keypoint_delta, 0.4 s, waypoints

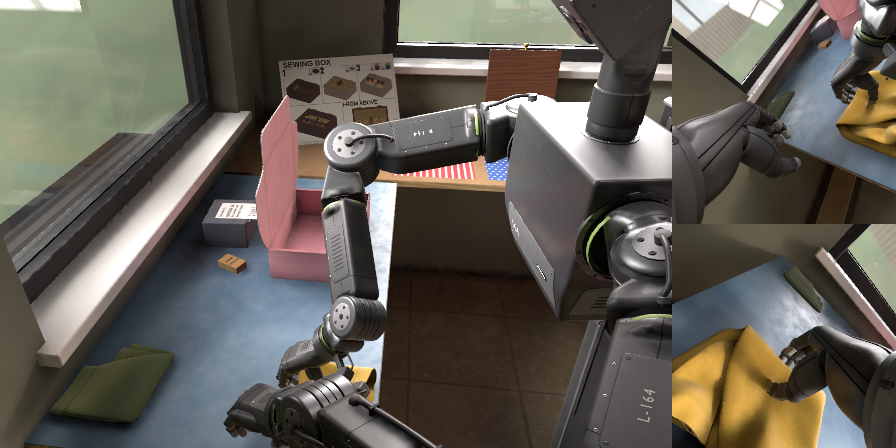R -69 735 633, 0 100 0, -98 0 20, 27, tips 12 18 105, 18 57 106, 3 56 106, -11 57 102, -23 57 92. L -104 623 470, -13 98 12, 72 18 -67, 29, tips 13 -19 104, 18 -59 106, 4 -60 105, -11 -60 102, -23 -62 92. Base. Camera 753, -1 52 85, 100 1 0

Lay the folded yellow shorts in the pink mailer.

R505503499478499505522499496t500507500i500490499m500492499r500492500l500492500 L500500500503501497496500503t500500500m500499500r500500500 B500500500
